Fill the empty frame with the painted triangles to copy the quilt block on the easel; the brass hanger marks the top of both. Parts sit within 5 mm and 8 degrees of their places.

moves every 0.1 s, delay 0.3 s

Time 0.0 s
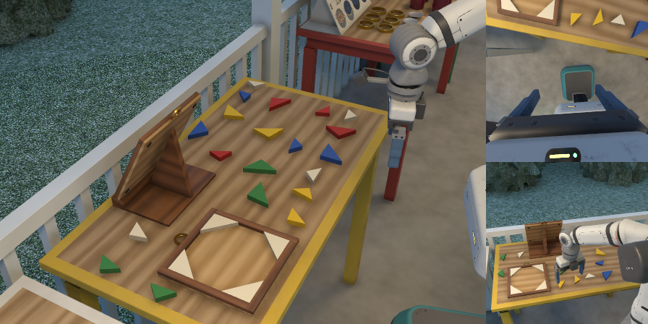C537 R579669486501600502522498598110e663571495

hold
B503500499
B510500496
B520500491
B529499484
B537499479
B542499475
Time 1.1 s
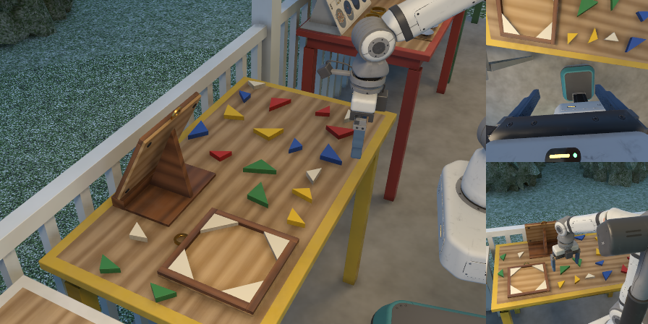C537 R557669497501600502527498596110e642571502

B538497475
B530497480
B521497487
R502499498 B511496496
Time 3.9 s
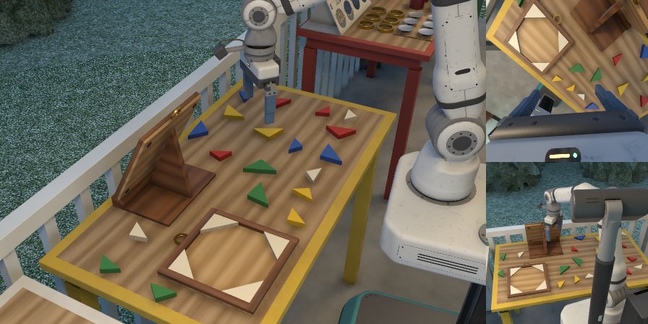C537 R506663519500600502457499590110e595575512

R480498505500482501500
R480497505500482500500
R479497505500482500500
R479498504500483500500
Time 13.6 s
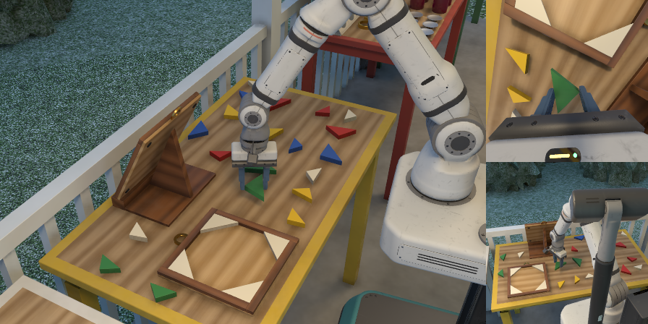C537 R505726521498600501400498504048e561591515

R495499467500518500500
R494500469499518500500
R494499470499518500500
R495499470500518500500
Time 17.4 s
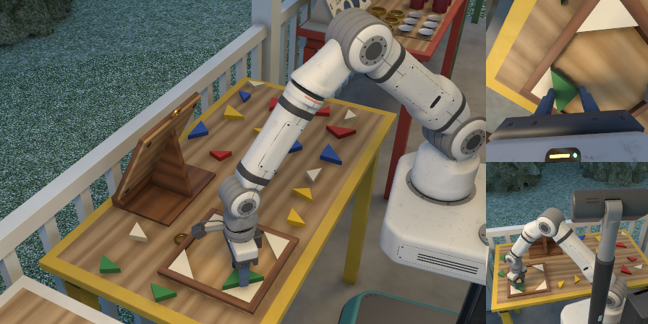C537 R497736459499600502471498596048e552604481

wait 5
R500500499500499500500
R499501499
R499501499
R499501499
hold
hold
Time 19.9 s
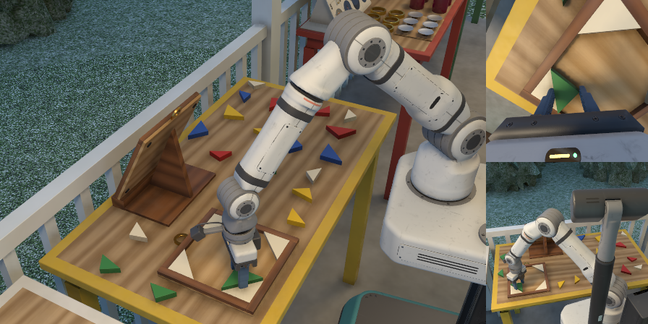C537 R497736459499600502471498596048e552605481

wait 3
R500500500500500500514
R500500500500500500506
hold
hold
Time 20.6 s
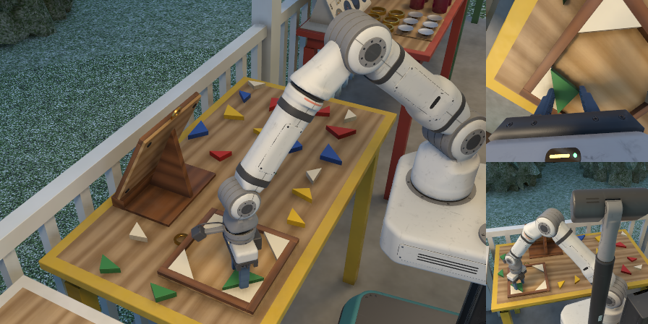C537 R497736459499600502471497596048e552605481

hold
hold
R500498500
R500496500
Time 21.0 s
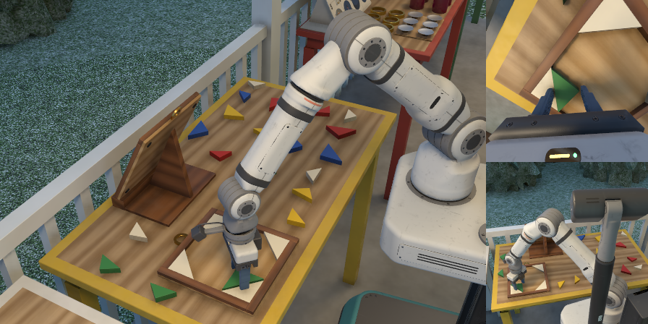C537 R497736459499600502471497596054e552605481

R500492500
R500488500
R500488500
hold
hold
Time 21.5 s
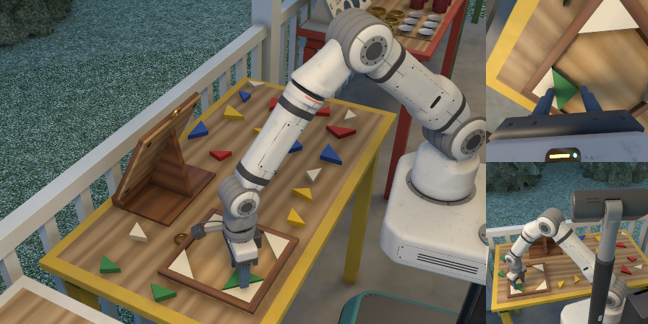C537 R497734459499600502471497596054e553603481

hold
R500495500
R501491501500501500500
R503486505500503500500
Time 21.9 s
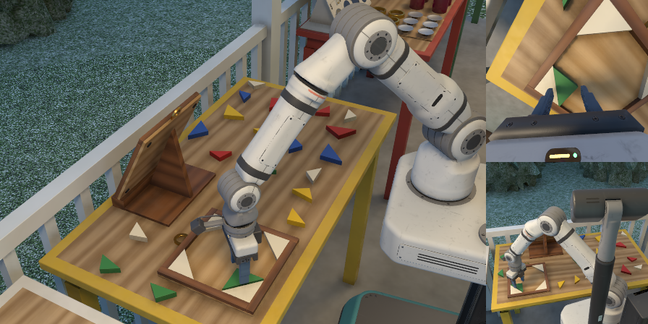C537 R497732459499600502471498596054e554602482

R507484513500505500504
R514489526499509500500
R520497537500513500500
R522500541500515499500
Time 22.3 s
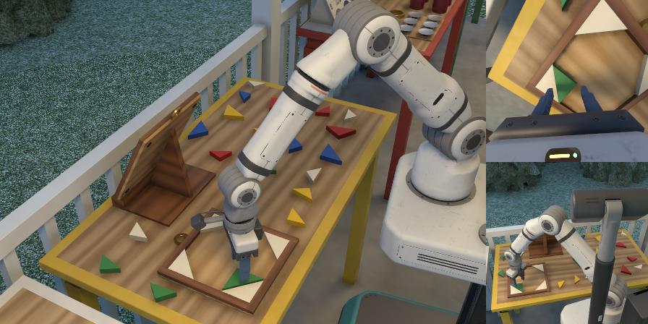C537 R497728460500600503473497596054e556600483

R522500540500516499500
R522500540500516500500
R522500540501515500500
R522500541501515500500
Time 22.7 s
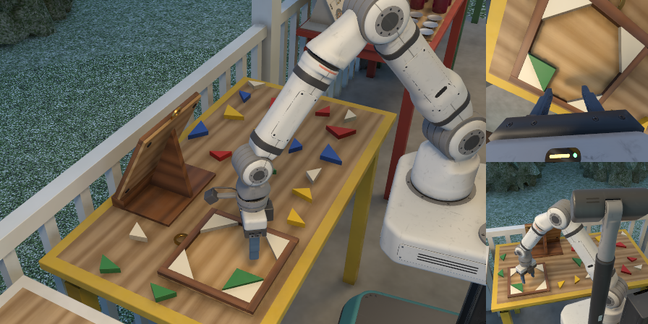C537 R506725476500600502493498600058e562592493

R522500542500515500500
R522500542500516500500
R523501541500516500504
R522500539501515500500
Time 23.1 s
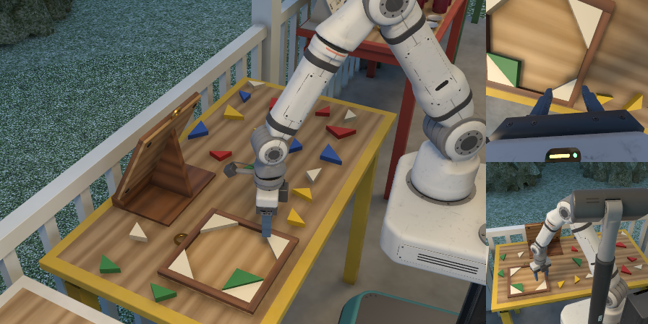C537 R516726493500600502516498599058e567587502

R521499539501515499500
R521499541500515499500
R522500543500515500500
R523500543501515500500
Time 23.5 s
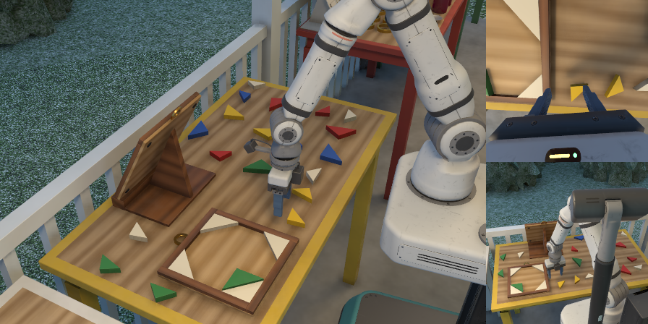C537 R526726511501600501539498592062e572584511

R524501541501516500500
R523500540501516500500
R522498540501515500500
R521498541501515499500
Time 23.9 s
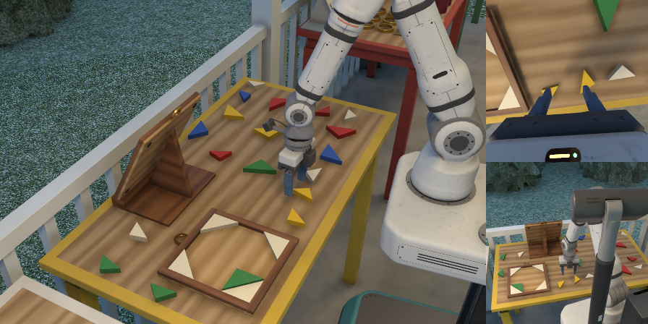C537 R536726529501600501559499581062e577582521

R519499542500515499500
R519499542500515500500
R520499542501515500504
R521499542501516499500
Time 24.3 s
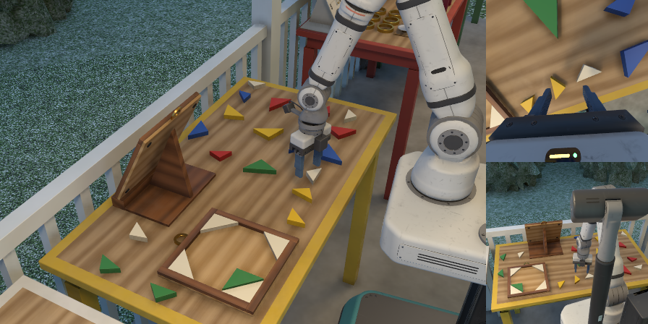C537 R546725546502600501576498565062e582581530

R521500542501516499500
R521504542501515500500
R521508538501513500505
R514516525500509500500
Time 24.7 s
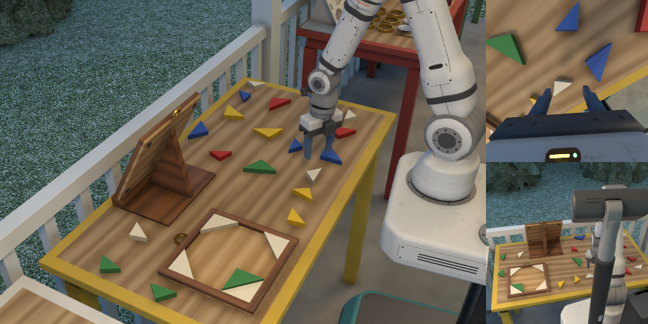C537 R555725564502600500589498545062e587582539

R506522511500504499497
R501519503
R500512501501500500500
hold
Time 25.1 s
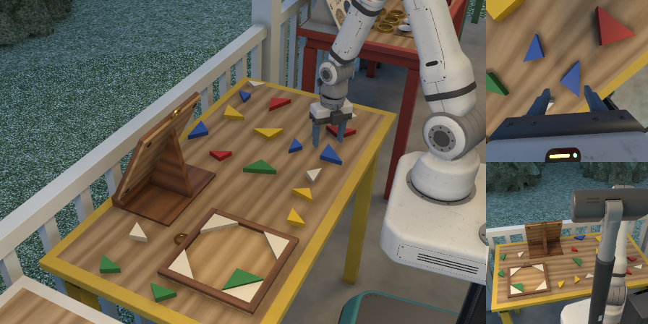C537 R563730577501600499596499529067e586586550

hold
R500500500
hold
hold
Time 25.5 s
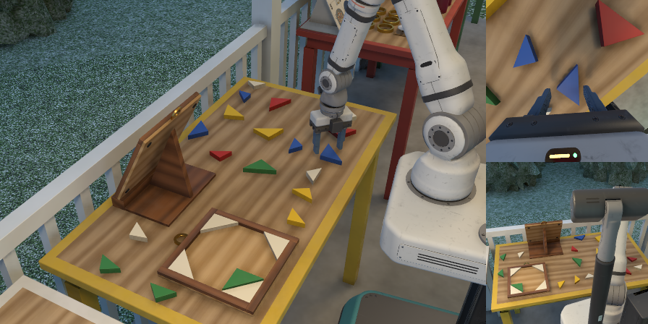C537 R563735577502600500596498529064e584588552

R500502500500500500503
R501504500500500500495
R501507500
R501509500500500500490
R501508500
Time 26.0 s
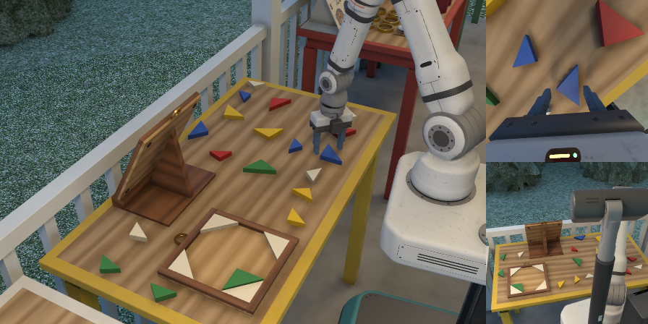C537 R563736577502600500596498529067e584589553

R501506500
hold
hold
R500500500500500500487
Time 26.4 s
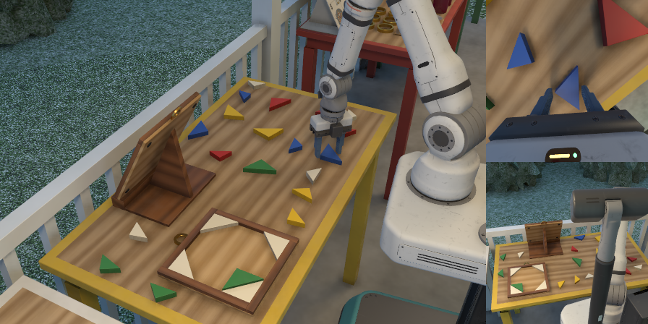C537 R564739577502600500596498529057e582591555

hold
hold
hold
hold
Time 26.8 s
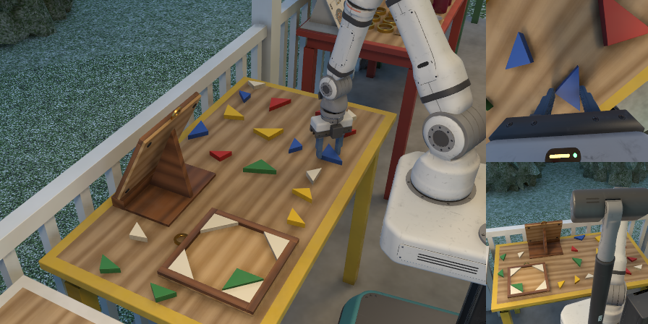C537 R564739577502600500596498529048e582591555

hold
R500496499
R500492499
R500486499
R500480499500499500500
R494474493500496500500
R487472485500492500500
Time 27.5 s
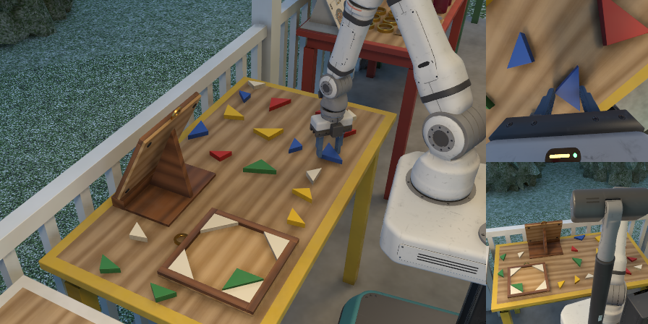C537 R564737577502600500596498529048e584589553

R479480475500488500500
R474491468500484500500
R470499466499482500500
R470501467499482500500
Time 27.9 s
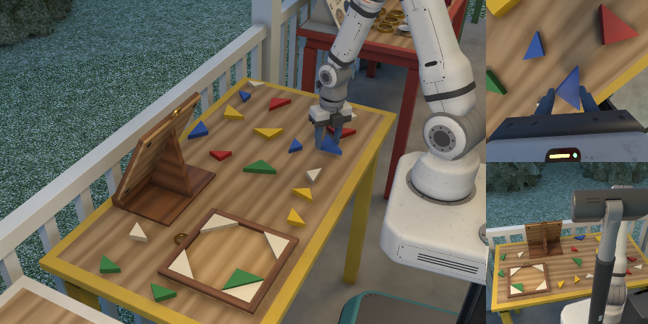C537 R561727574502600501594498535048e588583545

R470502466499482500500
R470501465500481500500
R469501466500482501500
R468500468499482501500
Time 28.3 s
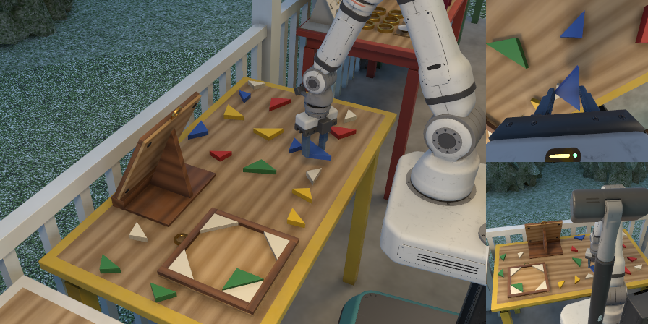C537 R547725559502600501580497560048e581583534

R468500468499482500500
R469501467499482500500
R471501466500482500500
R471500467500482501500
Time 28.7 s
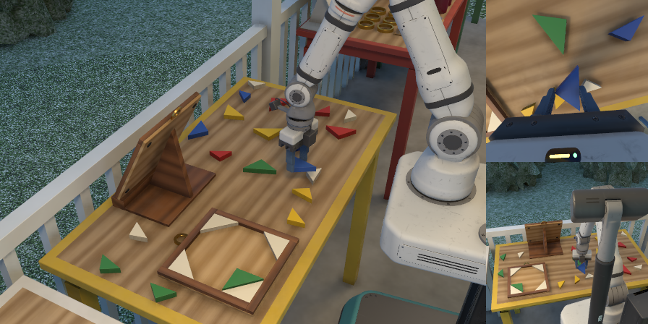C537 R533725544502600502560498580048e574585526

R471500466499482501500
R471500464499482500500
R470500464500482500500
R470500464500482500500
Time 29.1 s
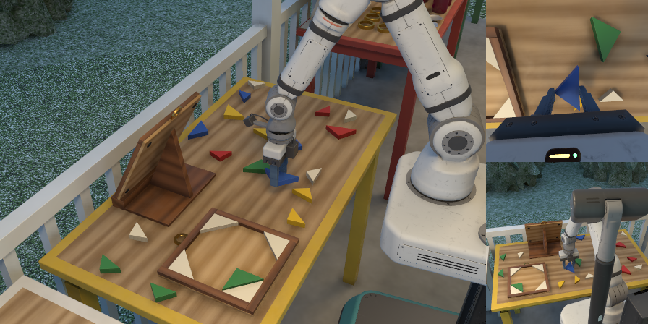C537 R520726530501600502537497593048e567587519

R469500465499482500500
R468500467499482501500
R468500468499482501500
R470500468500482500500
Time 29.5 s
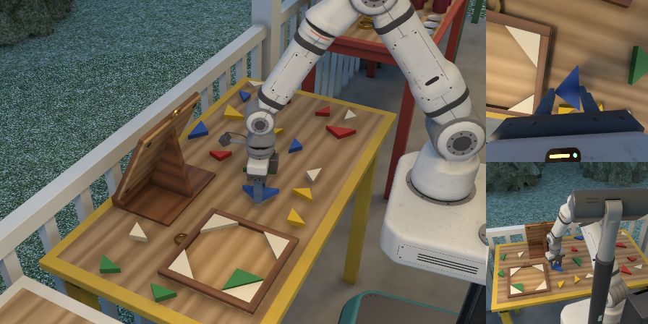C537 R507726514501600503510497599048e560592511

R472502469500483500500
R476505472500485500500
R484511482499490501500
R491517492499495501500
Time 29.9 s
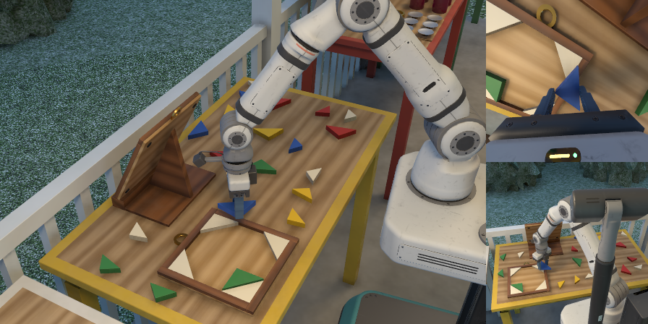C537 R493726500501600503483498598048e554598504

R496515499
R499510501500500500500
hold
hold
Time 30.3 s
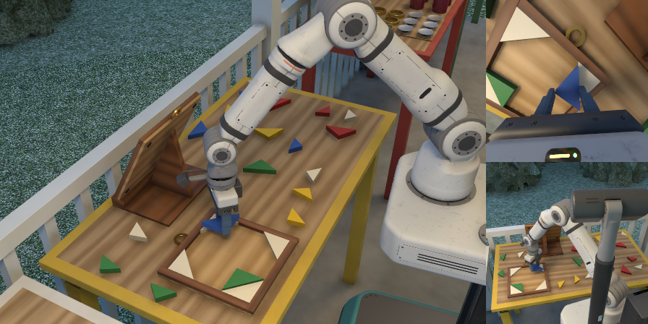C537 R486732494500600502470498595048e548603501

hold
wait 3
R500501500
R500502501
hold
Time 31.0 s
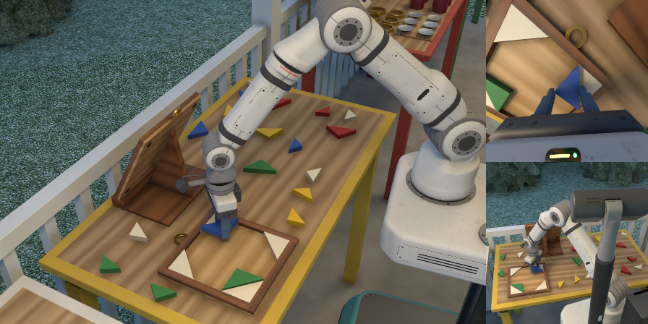C537 R486733494500600502470498596048e548604501

R500502500
R500503499
R499503500
R500503500
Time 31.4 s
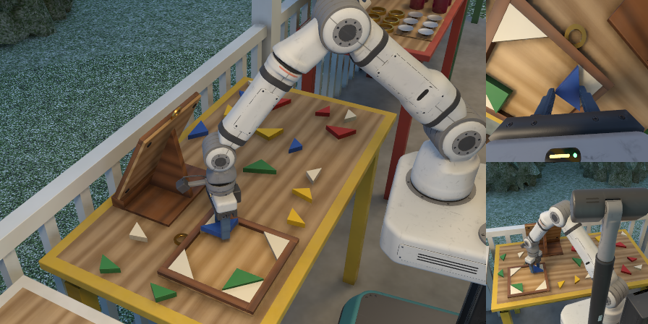C537 R486734494500600502470498596048e547604501

R500503500
R500503500
R499502500
R499501501
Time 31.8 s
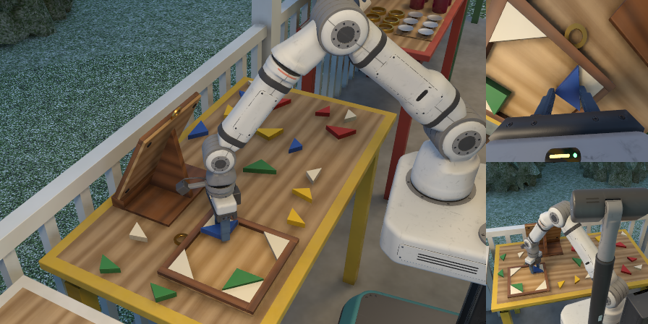C537 R486736494500600502470498596048e546605501

hold
hold
hold
hold
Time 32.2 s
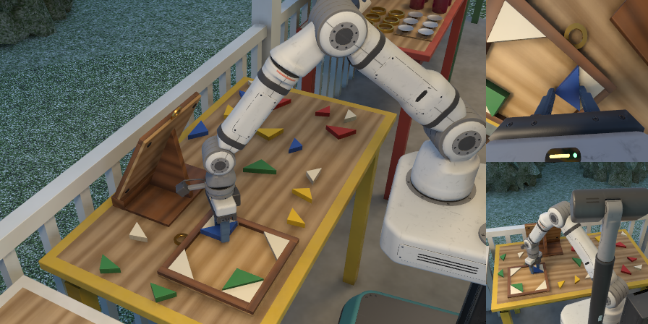C537 R486736494500600502470498596048e546606501

hold
hold
R500499500500501500514
R500499500500501500506
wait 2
R500498500
R500495500
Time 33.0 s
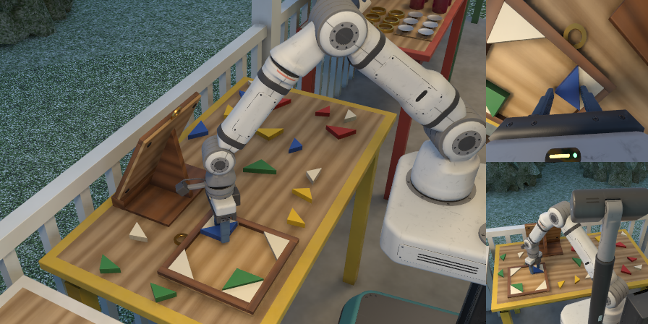C537 R486736494500600502471498596054e546605501

R501491500
R501487500
R501488500
R501493500
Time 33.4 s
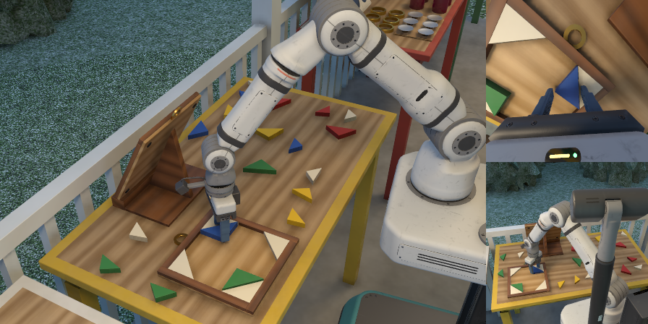C537 R486734494500600502471498596054e547604501

hold
hold
hold
R500496500
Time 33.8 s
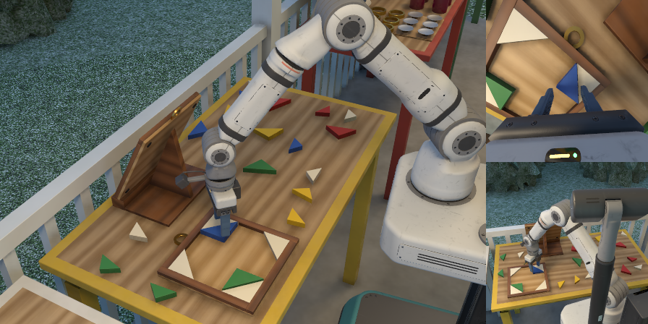C537 R486731494500600502471498596054e549602501

R501492501
R502487507500499500500
R504485515500499500504
R507489529500498500500
R510496541500498500500
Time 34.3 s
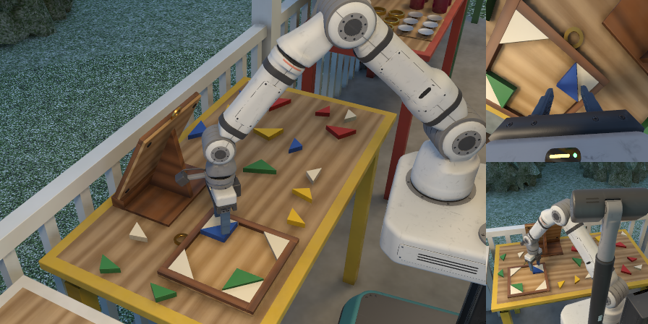C537 R486728496500600502471498596054e551601502

R511500547500497500500
R512502547
R513501546501497500500
R513499545501497500500
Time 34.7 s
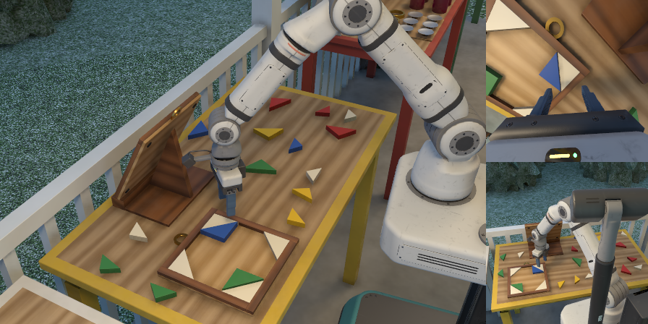C537 R490725511500600501468498595058e554597510

R512498544500497500503
R511498544500498500500
R510499545501498500500
R510501545501497500497
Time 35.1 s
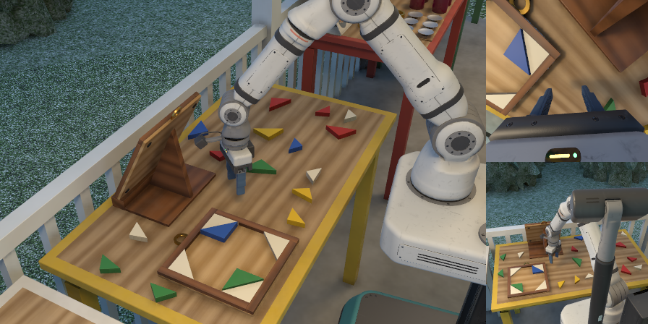C537 R496725531499600501464498593058e557595521

R510501546500497500500
R511500546500497500500
R512499547
R512499547501498499500
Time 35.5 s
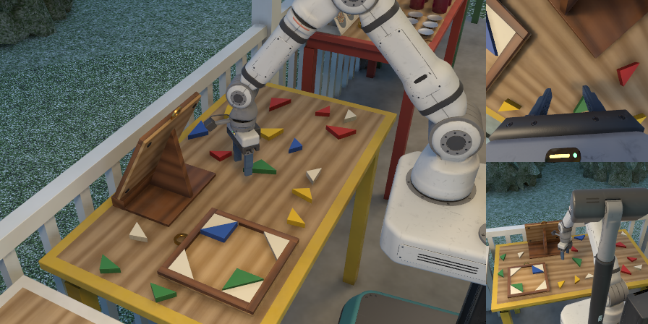C537 R500725551499600501460498592060e559595531

R511501546501497499500
R511502545501497500500
R511500545500497500500
R511499545500497500506
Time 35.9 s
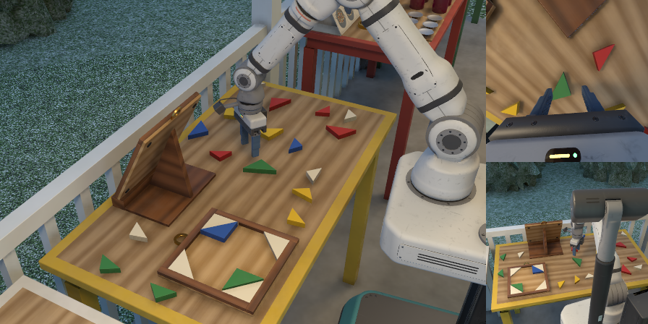C537 R506725571500600502456498590058e562597541

R510499544501498500500
R510499543501498500503
R512500543500497500500
R513501545500497500500
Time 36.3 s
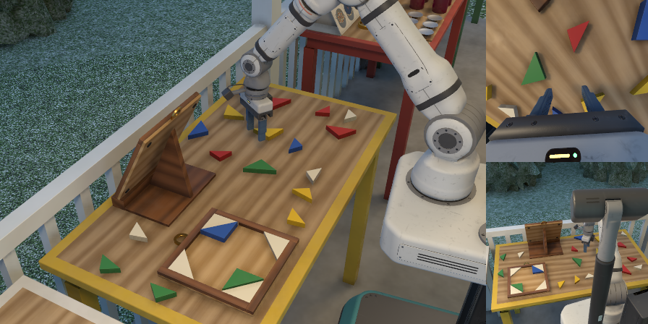C537 R510725590499600502453498588061e564600551

R514500544501498500500
R514499543501498500500
R513499544500497500500
R511500547500497500500
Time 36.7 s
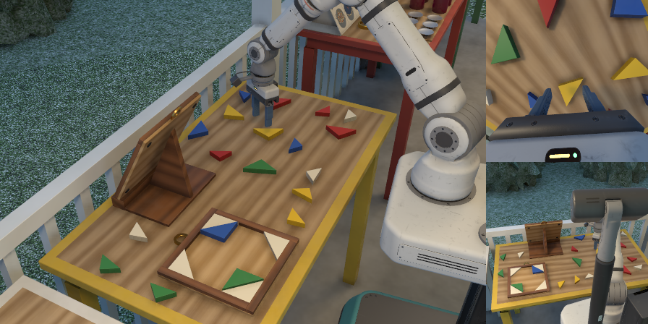C537 R516725610499600502449498586061e567604561

R511501546501497500505
R512500543501497500503
R512500543500498500500
R511500544500498500500
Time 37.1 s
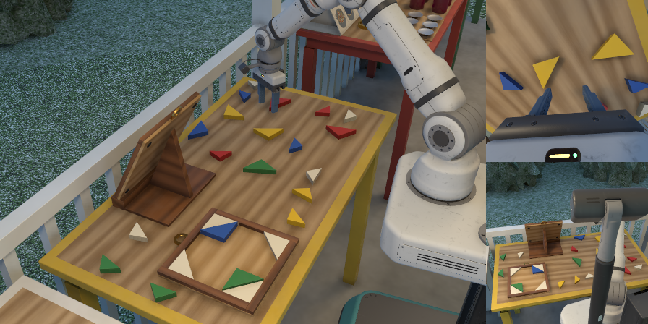C537 R521725629499600502445498584061e570610571

R510504544501497500500
R509508541501497500500
R506517527
R503523512
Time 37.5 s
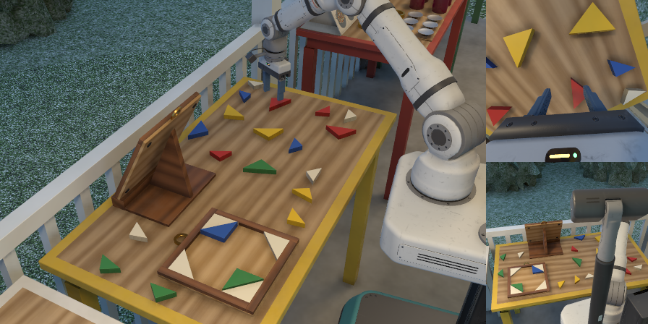C537 R526726648499600501442498582064e572620581

R501519503
R501511500
hold
R500501500
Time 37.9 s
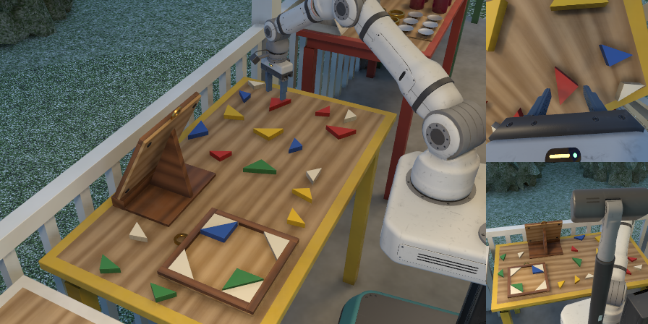C537 R528734656499600502441498581064e572628587

hold
hold
hold
R500501500500500500503
R501503500500500500495
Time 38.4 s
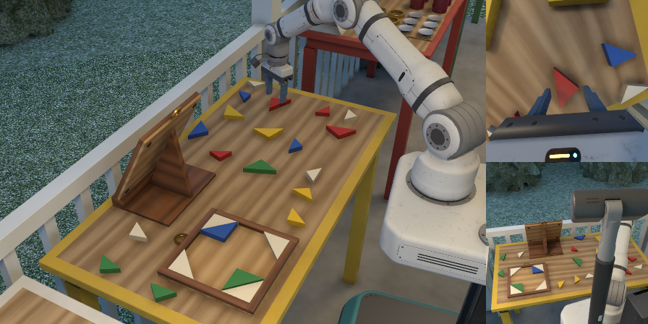C537 R528735656499600502441498581064e572629587

R501506501
R500507501500500500490
R500507501
R500505501
R500503501
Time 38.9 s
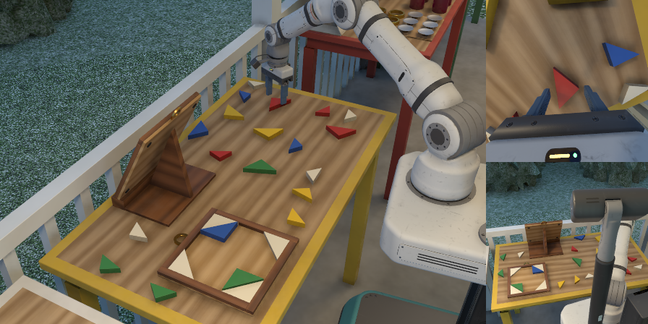C537 R528737656499600502441498581060e572630587

hold
hold
R500499500500499500487
hold
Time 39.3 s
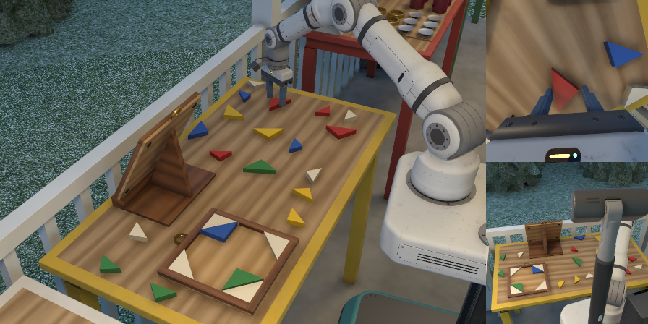C537 R528739656499600502441498581057e572632588

hold
hold
hold
hold
